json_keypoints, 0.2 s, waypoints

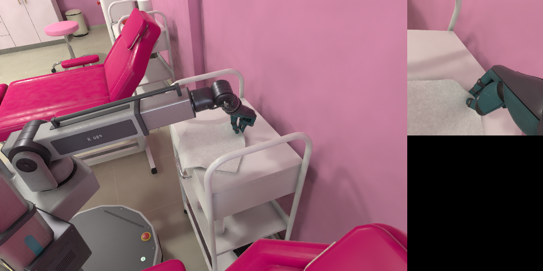R 494 -536 796, -5 3 -100, 89 -46 -6, 2, tips 17 33 123, 23 49 119, 8 50 124, -8 28 65, -17 31 56. Camera -300 -795 1453, 68 36 -63, 42 -90 -7
{"arm": {"points": [499.5, -539.3, 915.5, 484.0, -530.9, 796.3, 503.5, -541.0, 795.0], "thumb": [16.5, 32.6, 123.2], "index": [22.6, 49.1, 119.4], "middle": [8.3, 50.2, 124.4], "ring": [-8.1, 28.3, 64.6], "little": [-16.7, 31.3, 56.1]}}

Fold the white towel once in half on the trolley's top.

{"arm": {"points": [529.5, -539.9, 917.5, 519.0, -536.7, 797.6, 537.9, -543.1, 797.5], "thumb": [17.7, 56.0, 114.1], "index": [21.0, 41.7, 116.3], "middle": [4.6, 38.2, 118.0], "ring": [-8.2, 28.4, 63.0], "little": [-16.0, 30.9, 57.7]}}
